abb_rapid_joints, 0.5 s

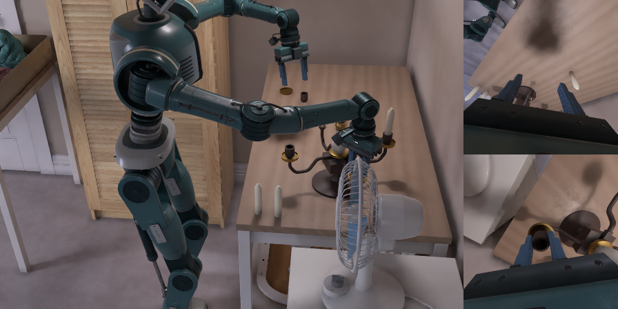R joints 77 19 -75 44 -106 89 157, 625 -207 979, 0 0 -100, -73 69 0, 30. L joints 77 64 -78 110 89 -78 -13, 451 254 1042, 13 -22 -97, 85 53 0, 72. Torso joints 487. Base. Camera 398 -1610 1940, -8 84 -54, 100 7 -3
T_ROB_R: MoveAbsJ [77.0,18.9,-74.9,44.3,-106.1,88.6,157.2], vmax, fine, tool0;
T_ROB_R: g_MoveTo 29.9;
T_ROB_L: MoveAbsJ [77.0,64.3,-77.7,110.5,88.5,-78.0,-12.8], vmax, fine, tool0;
T_ROB_L: g_MoveTo 72.1;
Set_torso [487.1];
Set_base [0.0,0.0,0.0];

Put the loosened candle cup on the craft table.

T_ROB_R: MoveAbsJ [77.3,19.0,-74.9,44.4,-106.1,89.0,157.1], vmax, fine, tool0;
T_ROB_R: g_MoveTo 26.3;
T_ROB_L: MoveAbsJ [77.0,64.3,-77.7,110.6,88.5,-78.0,-12.7], vmax, fine, tool0;
Set_base [0.1,0.1,0.0];
